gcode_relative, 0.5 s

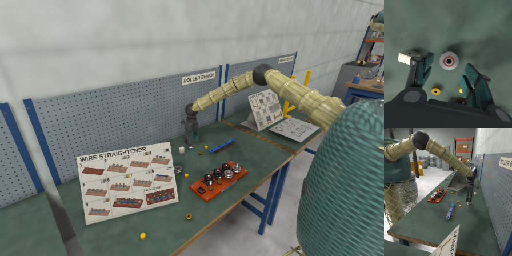R 862 -500 60, 0 0 -100, -35 -94 1, 70. Base. Camera 290 603 808, 41 -79 -46, -88 -47 2

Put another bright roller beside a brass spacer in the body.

G91 G1 X0.0 Y0.4 Z-16.0
